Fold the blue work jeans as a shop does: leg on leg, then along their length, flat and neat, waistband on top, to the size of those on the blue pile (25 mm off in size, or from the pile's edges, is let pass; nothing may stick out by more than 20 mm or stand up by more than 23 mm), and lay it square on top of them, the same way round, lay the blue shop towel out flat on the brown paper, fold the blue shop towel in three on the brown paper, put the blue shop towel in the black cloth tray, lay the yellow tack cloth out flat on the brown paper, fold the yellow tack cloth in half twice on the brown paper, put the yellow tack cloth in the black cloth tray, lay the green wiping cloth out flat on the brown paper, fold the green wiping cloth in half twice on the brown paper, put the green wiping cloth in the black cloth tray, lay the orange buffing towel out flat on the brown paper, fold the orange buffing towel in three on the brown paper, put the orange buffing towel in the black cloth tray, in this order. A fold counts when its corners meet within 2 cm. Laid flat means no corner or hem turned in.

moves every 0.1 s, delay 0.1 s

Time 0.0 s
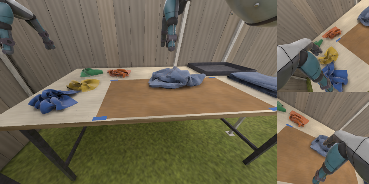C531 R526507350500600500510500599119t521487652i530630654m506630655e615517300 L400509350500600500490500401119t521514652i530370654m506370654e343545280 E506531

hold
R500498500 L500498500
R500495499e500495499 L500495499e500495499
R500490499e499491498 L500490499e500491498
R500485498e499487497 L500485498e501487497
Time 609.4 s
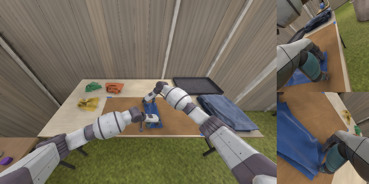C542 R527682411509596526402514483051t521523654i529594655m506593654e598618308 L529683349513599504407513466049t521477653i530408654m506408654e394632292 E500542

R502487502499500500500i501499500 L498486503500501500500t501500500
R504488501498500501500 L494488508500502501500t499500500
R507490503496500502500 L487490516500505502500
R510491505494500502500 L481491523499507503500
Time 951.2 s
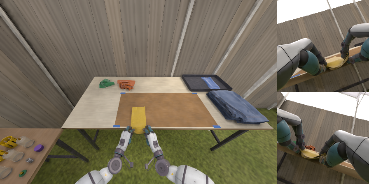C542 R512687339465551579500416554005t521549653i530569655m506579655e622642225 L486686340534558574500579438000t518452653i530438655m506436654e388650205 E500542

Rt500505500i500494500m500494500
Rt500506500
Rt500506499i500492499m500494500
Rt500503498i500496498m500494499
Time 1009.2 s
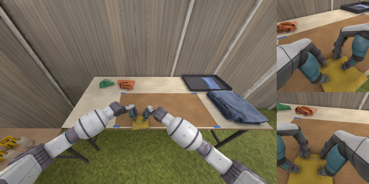C542 R512683374456590502522509597032t516513653i530568655m506564652e612642265 L493683374541590483479491403032t518486653i530432655m506436652e379630280 E500542

R500503515 L500502515
R500503514 L500502515
R500502515 L500502516
R500502515 L500502516
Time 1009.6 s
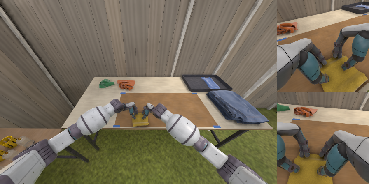C542 R512683380456590502521509597032t516513653i530568655m506564652e610641269 L493683380541590483479491403032t518486653i530432655m506436652e381630284 E500542

R500503514 L499502515
R500502509 L499502509
hold
hold
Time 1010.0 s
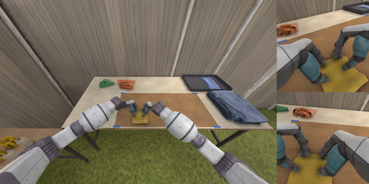C542 R512683385456590502521509597032t516513653i530568655m506564652e607641272 L492683386541590483479491403032t518486653i530432655m506435652e383629287 E500542

hold
L499492501
L497483501501501500500
L494480502505503500500
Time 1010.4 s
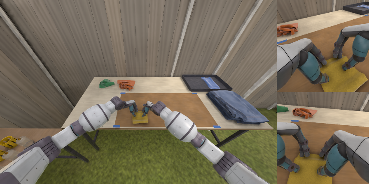C542 R512683385456590502521509597033t516513653i530568655m506564652e607641272 L492682386541590483479491403033t518486653i530432655m506433653e383629287 E500542

R500503500 L491485502508504501500
L489489503511506501500
L489490504512507501500
L487491504513507501500
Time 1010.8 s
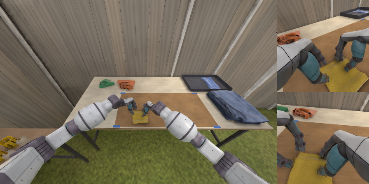C542 R512683386456590502522508597033t516513653i530568655m506564652e607641272 L489674387539592491473502404033t518486653i530432655m506432654e378626285 E500542

L488491504513507501500
L488491504513507501500
L488490504513507501500e484488494
L488493504513507501500
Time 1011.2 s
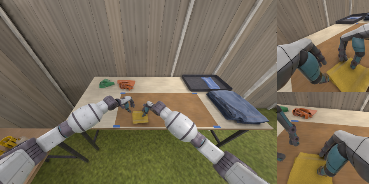C542 R512683386456590502522508597033t516513653i530568655m506564652e608641272 L483670389537593506463520409034t518486653i530432655m506432654e372623282 E500542

L489496505512508500500
L491501504511509498500
L492502506511510497500
L493504505511510497500
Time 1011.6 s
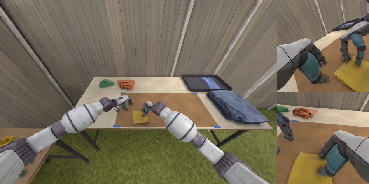C542 R512683386456590502522508597033t516513653i530568655m506565652e607641272 L479668392538591519452537420034t518486653i530432655m506432654e365617281 E500542

L493502505511510497500
L498502503508508498500e487454529
L496502505506505499500
L496503503504504499500
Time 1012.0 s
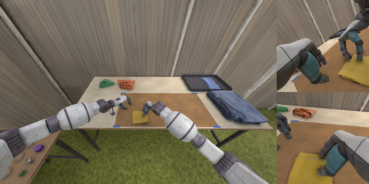C542 R512683386456590502522508597033t516513653i530568655m506565652e608641272 L477668394544585527444550434034t518486653i530432655m506432654e359602288 E500542

L495502503504503499500e500453531
L495501503505505499500
L492502505507507499500
L492505505509509498500
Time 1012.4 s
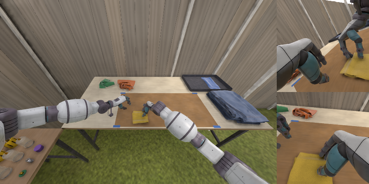C542 R512683386456590502522508597033t516513653i530568655m506565652e607641272 L474669396548582532441557442034t518486653i530432655m506432654e359583300 E500542

L493510505509510495500
L494511505508510493500
L495513506508510492500
L496511505507508493500
